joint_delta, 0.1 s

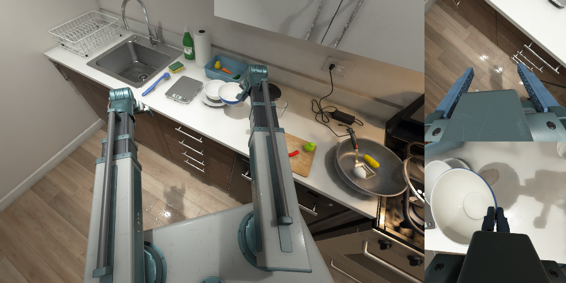R joints 17 84 73 5 -67 41, 680 -342 154, 40 -4 -92, -79 -52 -32, 4. L joints 0 46 74 0 -64 0, 674 168 158, 43 0 -90, 0 -100 0, 80. Torso joints 798. Camera 31 -18 822, 54 -13 -83, -24 -97 0

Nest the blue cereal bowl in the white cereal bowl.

R473520520487508545497
